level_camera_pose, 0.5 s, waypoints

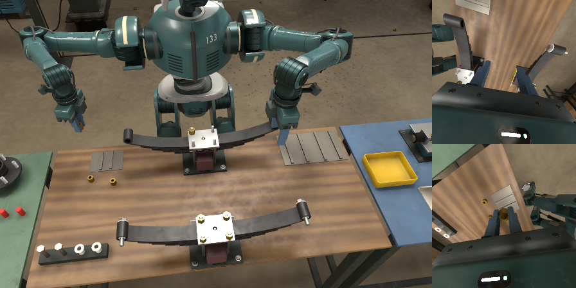R -451 815 748, 0 100 0, 12 0 99, 18. L 182 692 616, 0 100 0, 14 0 -99, 57. Base. Camera 1004, 1 77 64, 100 -1 0
R387704437500600500512500599018 L545673404500600500514500401057 B500500500

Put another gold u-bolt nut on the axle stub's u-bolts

R416696435500600500443500582000 L545673404500600499513500401057 B499500500
